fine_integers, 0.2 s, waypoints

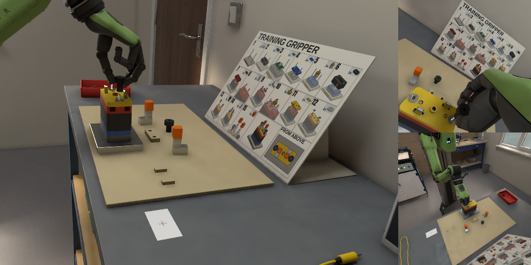R 567 -241 167, 0 0 -100, 95 -30 0, 14, tips 15 33 124, 25 62 125, 5 61 124, -10 43 56. Base. Camera 258 -916 340, 58 73 -36, 80 -59 9
56715,-24061,16665,-25342,-18508,3,1384,1543,3301,12355,2492,6236,12515,515,6134,12419,-984,4307,5594,0,0,0

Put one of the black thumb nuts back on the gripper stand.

56392,-23824,16465,-25352,-18503,19,0,1754,4949,11758,2146,5122,12101,556,5478,12129,-982,4274,5588,11,0,-9
